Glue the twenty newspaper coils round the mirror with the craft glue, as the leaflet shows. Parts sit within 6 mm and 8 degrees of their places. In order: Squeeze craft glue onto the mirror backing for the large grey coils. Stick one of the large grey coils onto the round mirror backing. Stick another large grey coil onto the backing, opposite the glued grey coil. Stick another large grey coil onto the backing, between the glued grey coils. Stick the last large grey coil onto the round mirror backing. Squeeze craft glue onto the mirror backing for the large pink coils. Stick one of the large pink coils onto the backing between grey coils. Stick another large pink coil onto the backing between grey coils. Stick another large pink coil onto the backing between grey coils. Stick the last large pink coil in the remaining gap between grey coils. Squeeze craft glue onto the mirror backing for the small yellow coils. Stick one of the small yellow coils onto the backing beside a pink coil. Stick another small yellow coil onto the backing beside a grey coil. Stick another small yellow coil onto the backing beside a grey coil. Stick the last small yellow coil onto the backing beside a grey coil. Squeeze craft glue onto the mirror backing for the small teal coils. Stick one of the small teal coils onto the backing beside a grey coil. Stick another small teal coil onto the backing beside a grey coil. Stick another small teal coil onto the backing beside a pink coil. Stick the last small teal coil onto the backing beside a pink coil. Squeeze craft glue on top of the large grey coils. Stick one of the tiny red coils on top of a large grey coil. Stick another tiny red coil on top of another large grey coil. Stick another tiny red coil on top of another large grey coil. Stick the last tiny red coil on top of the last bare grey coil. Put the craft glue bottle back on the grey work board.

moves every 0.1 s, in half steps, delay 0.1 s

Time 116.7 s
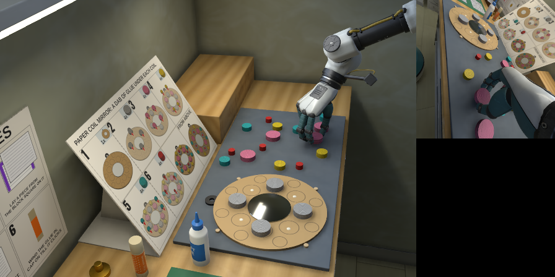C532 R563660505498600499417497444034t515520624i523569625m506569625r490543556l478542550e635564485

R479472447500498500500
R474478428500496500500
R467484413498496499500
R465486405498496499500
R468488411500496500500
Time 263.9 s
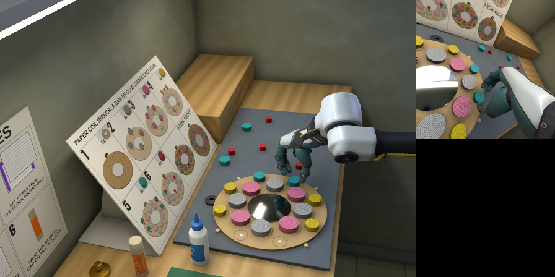C532 R541658461500600500441500581033t514523624i524570625m506570625r490542559l478540554e634618425

R470480585500510500500t501496500i500504500m500504500r500500504
R467486597500512500500r500500502
R466488600500512500500r500500502
R466490600502512501500t500499500l500500501
R467492599502512501500r500499502
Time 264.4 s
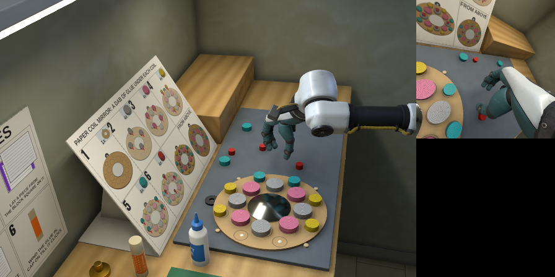C532 R534654481500600499448501586040t515519624i524574625m506574625r490541564l479539559e626612442

R467496599502514501500
R466500600500514500500
R464504600502512501500
R466504596502512501500
R468506590502512501500
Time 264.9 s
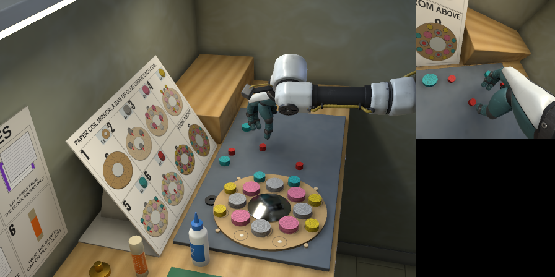C532 R525654509500600499459501591040t515519624i524574625m506574625r490540566l479539559e606603451

R473508582502510501500
R479512567502508501500
R483518549
R488526532502502501500
R494528515
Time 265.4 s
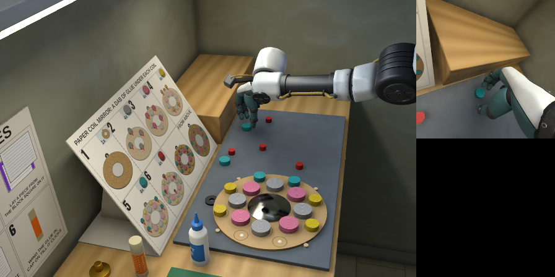C532 R519657526500600499465501594040t515519624i524574625m506574625r490540566l479539559e590595452

R499526502
R503516497
hold
hold
hold
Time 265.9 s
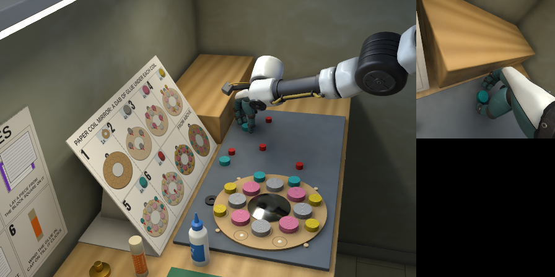C532 R518663528500600500465500594040t515519624i524574625m506574625r490540566l479539559e581589451

Rt500505500i500495500m500495500
hold
Rt500505500i500495500m500495500
Rt500504500i500495500m500495500
Rt500504500i500495500m500495500
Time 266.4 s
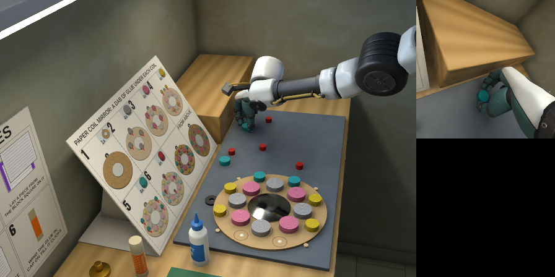C532 R518663528500600500465500594029t515525624i524568626m506568625r490540566l479539559e581589451

Rt500504500i500495500m500495500
Rt500504500i500494500m500495500
Rt500499500i500497500m500500499
Rt500505499i499498499m500498499r500500499
R503496497t500510497i499497498m500496498r500500497l500501498
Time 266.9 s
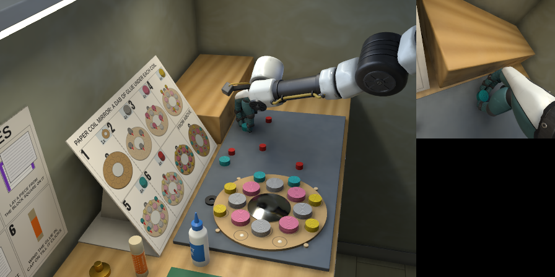C532 R518663528500600500465500594024t515526625i524563626m506565625r490540566l479539559e581589450

Rt501512497l501500497
Rt501509498r500500497l501500497
Rr500500497l501500497
Rr500500497
Rt500508498r500500497l500500498
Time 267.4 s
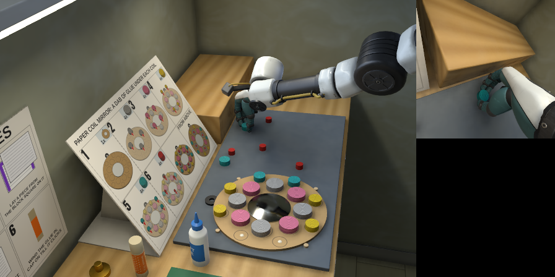C532 R518664528500600500465500594022t516527624i524564625m506564625r490540561l480539555e581589450

Rr500500497l500500498
Rt500509498i499496499l500501498
R503488497r500501498l500501498
R506478496
R508468490i500495499r499501499l500501499
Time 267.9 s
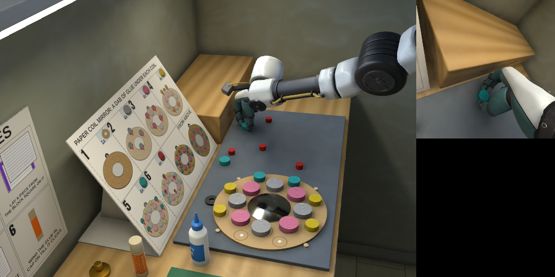C532 R518663528500600500465500594022t515528624i523564625m506564625r491540558l479540552e581589450

R510462480t500510498r499501499
R508464462l500501499
R508472441t501511497m500495498r500501499
R504480422r500501499l500501499
R503482413501496498500
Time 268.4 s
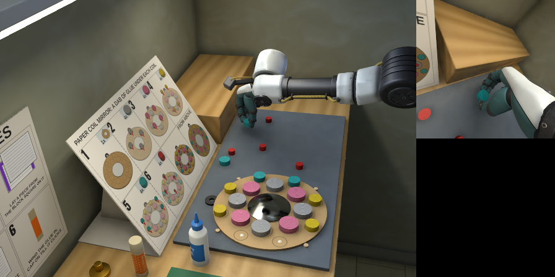C532 R520656520500600500465500594021t515528624i524564625m506565625r490541557l479541551e594597451

R503484409501486496500r500502499
R502486405502474494500
R500490399502468494500
R499490395502464494500
R500492393502466494500
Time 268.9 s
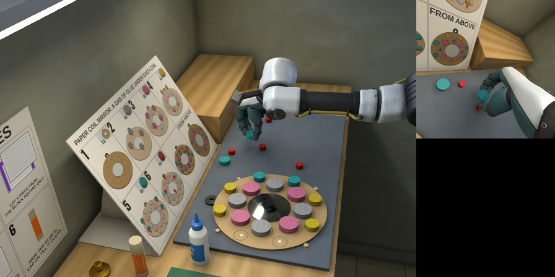C532 R520654498503600502450499587021t515528624i524564625m506565625r490543556l478542550e605607445

R501492391501468496500
R502494389500470500500
R503496390497474501500
R503498390497478501500
R503498392497482501500
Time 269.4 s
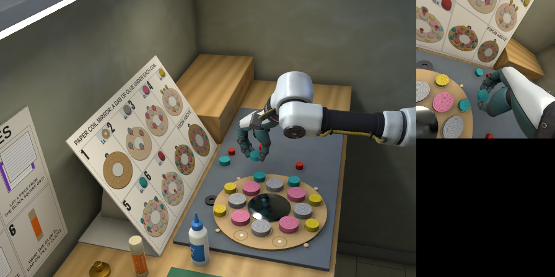C532 R520653469503600504429499570021t515528624i524564625m506565625r490543556l478542550e613616430

R505498397495486502500
R505500408495490502500
R505500419494492504500
R502500432
R504498446497498503500
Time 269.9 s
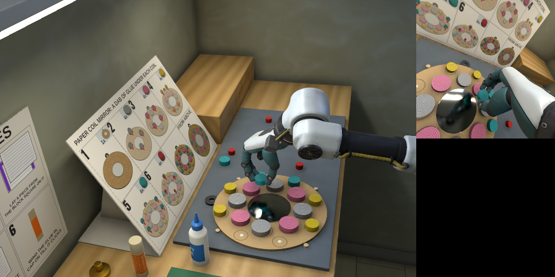C532 R521653448500600501423500564021t515528624i524564625m506565625r490543556l478542550e616620413

R502500456497498501500
R503500469
R502498484
hold
hold
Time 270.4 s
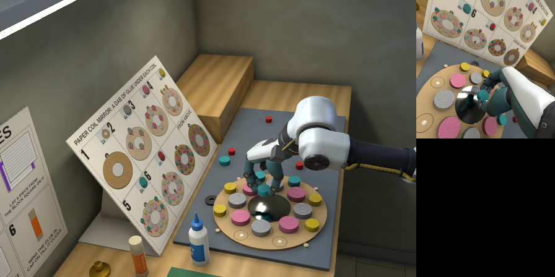C532 R521653441500600500422500563021t515528624i524564625m506565625r490543556l478542550e617620407

hold
B500500505
B500500519
B500500537
B500500550
B500500554
B500500550
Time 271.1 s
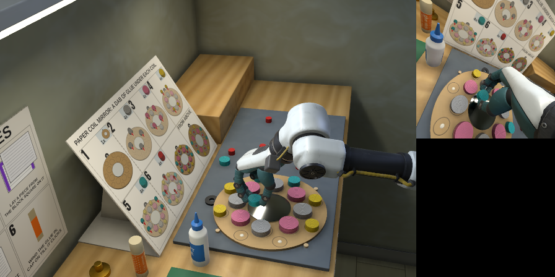C532 R514653431500600500417500556021t515528624i524564625m506565625r490543556l478542550e613620406

B500500536
B500500516
hold
hold
R503506499 B500500500
